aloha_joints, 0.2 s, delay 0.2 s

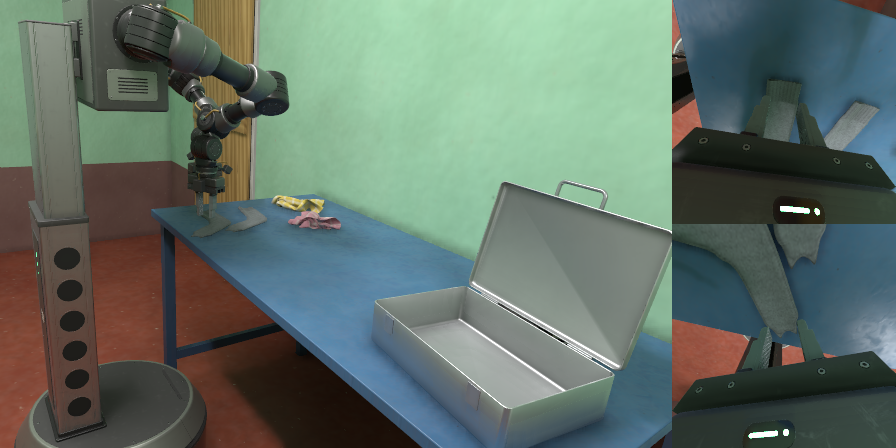R joints 73 -8 -124 105 -63 -24 -7, 298 -9 73, 0 0 -100, 49 -87 0, 37. L joints 71 30 -116 109 -60 -28 75, 385 212 68, 1 0 -100, 100 -1 1, 37. Torso joints 881. Base. Camera -301 -1501 541, 57 77 -29, 81 -58 8
[1.237, 0.519, -2.023, 1.902, -1.053, -0.481, 1.315, 0.34, 1.274, -0.137, -2.169, 1.831, -1.100, -0.418, -0.128, 0.34, 0.881, 0.000, 0.000, 0.000]

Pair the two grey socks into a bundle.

[1.184, 0.492, -2.027, 1.821, -1.014, -0.487, 1.312, 0.34, 1.177, -0.129, -2.158, 1.744, -1.107, -0.473, -0.306, 0.34, 0.881, 0.000, 0.000, 0.000]
